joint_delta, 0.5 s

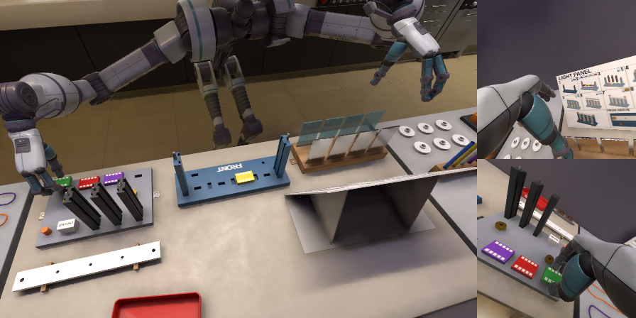R joints 19 64 53 98 68 -85 -4, 541 -787 47, 3 0 -100, 98 -19 3, 31, tips 21 30 153, 30 81 154, 6 82 154. L joints 125 47 -56 111 55 -99 66, 790 200 281, 22 -8 -97, -95 -24 -20, 119, tips 21 14 152, 30 -130 154, 6 -130 154. Torso joints 279. Camera 1136 -459 669, -57 27 -78, 40 91 2

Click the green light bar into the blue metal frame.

R504509504499505491505485t503528492i499481494m500491497
